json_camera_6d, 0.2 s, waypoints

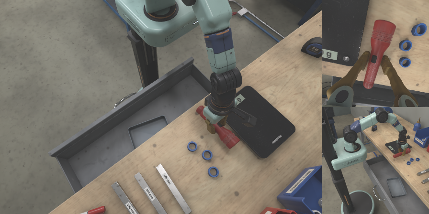R 180 58 601, 16 53 83, -79 57 -21, 29. Camera 783, -3 -39 -92
{"arm": {"position": [0.180, 0.058, 0.601], "rotation": [0.589, 0.627, -0.509, -0.792, 0.574, -0.210], "gripper": 0.029}}

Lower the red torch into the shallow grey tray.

{"arm": {"position": [0.175, 0.043, 0.584], "rotation": [0.590, 0.627, -0.509, -0.791, 0.574, -0.209], "gripper": 0.001}}
